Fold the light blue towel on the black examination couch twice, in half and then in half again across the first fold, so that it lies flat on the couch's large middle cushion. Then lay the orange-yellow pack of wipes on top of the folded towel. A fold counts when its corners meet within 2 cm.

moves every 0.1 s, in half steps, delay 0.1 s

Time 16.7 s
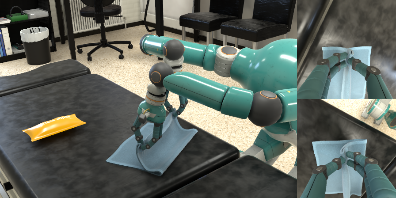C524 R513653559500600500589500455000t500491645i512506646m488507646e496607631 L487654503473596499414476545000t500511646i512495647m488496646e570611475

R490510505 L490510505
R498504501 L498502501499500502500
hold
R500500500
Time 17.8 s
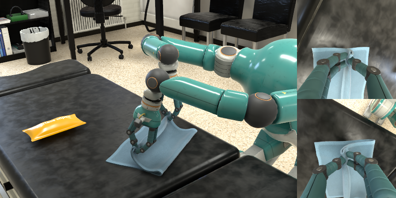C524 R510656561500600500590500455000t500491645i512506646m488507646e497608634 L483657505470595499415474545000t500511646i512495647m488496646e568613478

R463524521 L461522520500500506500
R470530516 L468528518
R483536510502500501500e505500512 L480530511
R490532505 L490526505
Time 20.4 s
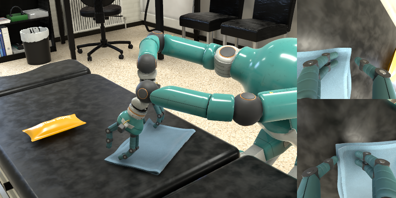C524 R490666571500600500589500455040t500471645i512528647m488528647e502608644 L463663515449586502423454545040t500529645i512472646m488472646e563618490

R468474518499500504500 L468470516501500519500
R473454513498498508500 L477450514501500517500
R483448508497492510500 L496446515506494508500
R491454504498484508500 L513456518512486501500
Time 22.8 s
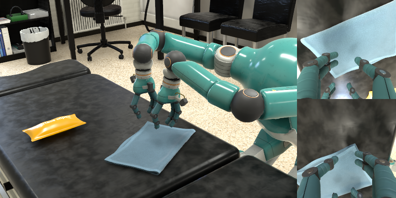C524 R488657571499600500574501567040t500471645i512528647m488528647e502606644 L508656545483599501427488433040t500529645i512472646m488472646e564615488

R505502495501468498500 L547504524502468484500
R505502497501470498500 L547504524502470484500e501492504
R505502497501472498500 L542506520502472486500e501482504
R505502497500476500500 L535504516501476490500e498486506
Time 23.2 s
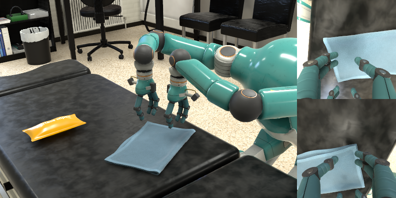C524 R490657570500600500556500583040t500471645i512528647m488528647e501607643 L518657550495600501444497417040t500529645i512472646m488472646e564613490

R503502497500482500500 L526502512500482492500e499490504
R502502499500488500500 L519502507500488494500e499490504
R500500500500494500500 L511500505e499492504
R500500500 L503500503501498498500
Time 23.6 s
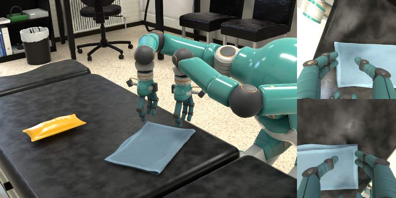C524 R490658569500600500546500589040t500471645i512528647m488528647e501607643 L524658552500600500454500411040t500529645i512472646m488472646e564611491

hold
hold
R500502500 L502502501
R502512501 L504514499
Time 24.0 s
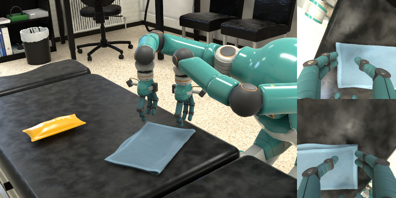C524 R490658569500600500545500589040t500471645i512528647m488528647e501607642 L524658553500600500455500411040t500529645i512472646m488472646e563612491

R503524503 L507528498
R503536503 L509540498
R503542503 L506546500
R503538503 L504540501
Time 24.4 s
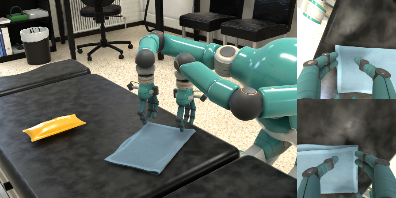C524 R491664570500600500545500589040t500471645i512528647m488528647e501609643 L526664553500600500454500411040t500529645i512472646m488472646e564616489

R501528502 L502528501
R500518500 L502516501499500502500
R500510500 L502510501
R500508500 L500508500
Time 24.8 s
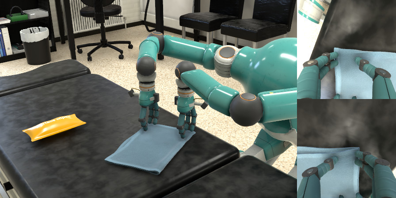C524 R491669570500600500545500589040t500471645i512528646m488528646e501609644 L526669553499600500455500411039t500529645i512473646m488472646e564618489

R500506500 Li500499501
hold
Lm500499501
L501506498
Li500498501
Ri500500501m500501501
Lm500498501
Rt500504500i500496500m500497500 Lt500496500i500503501m500504500
Rt500505500i500495500m500495500 Lt500495500i500504500m500505500
Ri500495500 Li500505500m500505500
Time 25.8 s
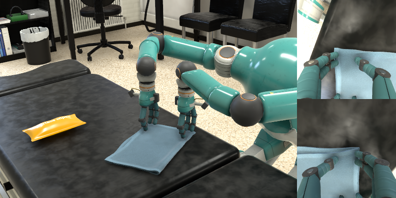C524 R491668570500600500545500589036t500473645i512526647m488526646e501609644 L526669553499600500455500411036t500527645i512474647m488474647e564618489

Rt500505500i500495500m500495500 Lt500495500i500505500m500505500
Rt500505500i500495500m500495500 Lt500495500i500505500m500505500
Ri500495500 Lt500495500i500505500m500505500
Rt500505500i500495500m500496500 Lt500495500i500505500m500505500
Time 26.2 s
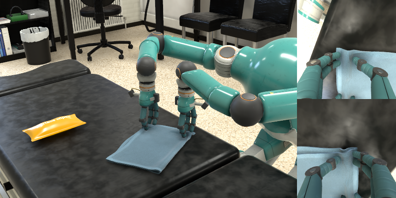C524 R491669570500600500545500589026t500478645i512521646m488521646e501609644 L526669553499600500455500411026t500522646i512479646m488479646e564618489

Rt500505500i500496500m500496500 Lt500495500i500504500m500505500
Rt500505500i500496500m500496500 Lt500495500i500504500m500505500
Rt500505500i500496500m500496500 Lt500495500i500504500m500505500
Rt500505500i500496500m500496500 Lt500495500m500504500
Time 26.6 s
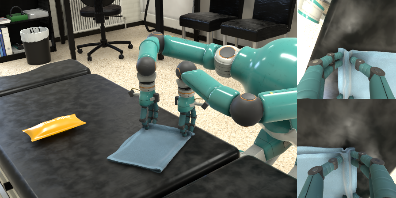C524 R491669570500600500545500589017t500483645i512516646m488517646e501609644 L526669553499600500455500411016t500517646i512484646m488484646e564618489

Rt500505500i500496500 Lt500495500i500504501m500504500
Rt500505500i500496501m500496501 Lt500495500m500504500
Rt500505500i500496501 Lt500495500i500504500m500504500
Rt500505500i500496500m500496500 Lt500494500i500505500m500505500
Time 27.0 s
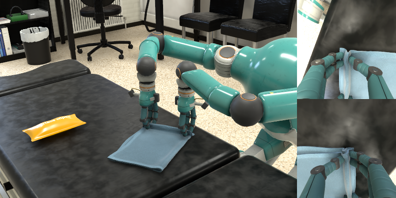C524 R491668570500600500545500589009t500487646i512513647m488514647e501609644 L526669553499600500455500411008t500513646i512487647m488488647e564618489

Rt500506500i500494500m500495500 Lt500494500i500505500m500505500
Rt500501499i500494499m500494499 Lt500499499i500505500m500506500
Ri500493499m500494500 Li500506500m500507500
Ri500498499m500493499 Lt500497498i500502499m500503499
R498508499501500498500 Lt500486495i500508497m500508496
Rt500502499i500498499m500498499 Lt500477489i500514493m500515492
Rt500511496i500491497m500492497 Lt500471484i500520490m500520489
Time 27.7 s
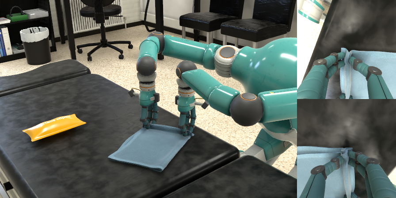C524 R491668570500600500545500589007t500486646i512511647m488510647e501609644 L526669553499600500455500411005t500512646i512490647m488490647e564618489

Rt500520490i500484493m500485493 Lt500473485m500520490
Rt500526486i500479490m500479490
Rm500480490
hold
R499502502 L501504498
R499490502499500502500 L500490500
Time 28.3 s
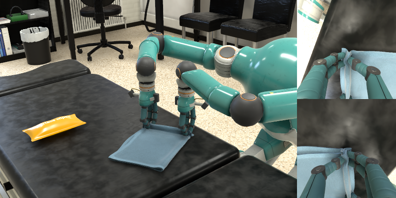C524 R491669570500600500545500589003t500488645i512508646m488508646e501609644 L526669553499600500455500411002t500510645i512490646m488491647e564618489

R501470504498500506500 L501472502500500500500
R504442507497500510500 L503444505501502502500
R505420510494502513500 L504420507503502505500
R508418515494502513500 L507418510502502507500
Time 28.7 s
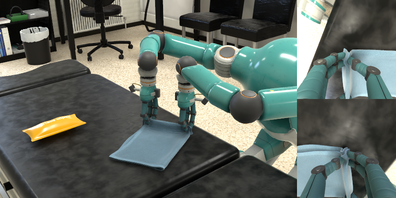C524 R492660571495600498545504589003t500488645i512508646m488508646e504606647 L526660553498600501454500411002t500510645i512490646m488491646e564612489

R510428517496502513500 L509428513500502506500
R509450513497502510500 L505450510
R504470507496502505500 L504470507502502501500
R501488504 L501486502
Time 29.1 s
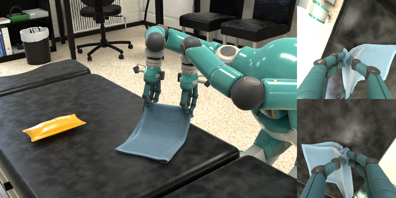C524 R494646574487599495546511588002t500488645i512508646m488508646e507602650 L527647556495600502453499412002t500510645i512490646m488491646e564605491

hold
hold
Rm500482491
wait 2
R491502487502500499500 L491504487
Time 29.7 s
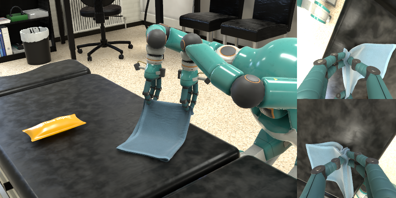C524 R494645574486599494546512588002t500488645i512508646m488508646e507602650 L528646556495600502452500412002t500510645i512490646m488491647e564605491

R479508471503500497500 L483508472498498499500
R466514451502498494500 L470514454
R457518438502498492500e460524430 L460518443499498498500
R457526434505500491500 L459524438499498496500
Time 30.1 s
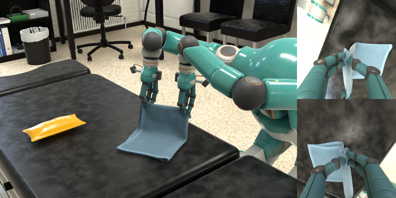C524 R489647566490599495546509588002t500488645i512508646m488508646e500606639 L523648549495600502453499412002t500510645i512490646m488491646e565607486

R465528442505500491500 L467528447497498495500
R476524460504500493500 L477524462
R486516477502500494500 L486516477
R495508490 L495508490500500500500
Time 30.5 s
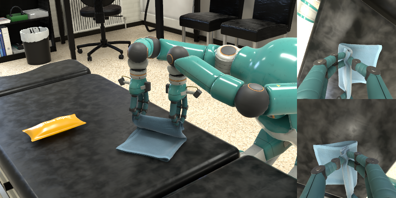C524 R482652556497600499546502589002t500488645i512508646m488508646e495611627 L517653538498600500454500411002t500510645i512490646m488491646e566609483

R499504498500500500500
hold
hold
L500500500
